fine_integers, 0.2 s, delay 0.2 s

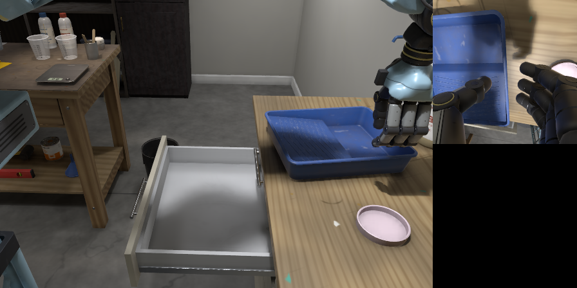R 312 -847 1049, 12 2 -99, -99 -4 -12, 44, tips 0 -35 176, 30 32 178, 0 32 178, -30 32 178. Camera -374 -472 1443, 84 2 -54, 3 -100 1
31216,-84667,104918,-21996,21072,-1148,4384,0,-3476,17596,3034,3238,17783,0,3238,17783,-3034,3239,17783

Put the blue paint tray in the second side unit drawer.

31530,-84916,103605,-22851,19977,-1316,4418,0,-3507,17629,3034,3278,17791,0,3279,17792,-3034,3279,17792
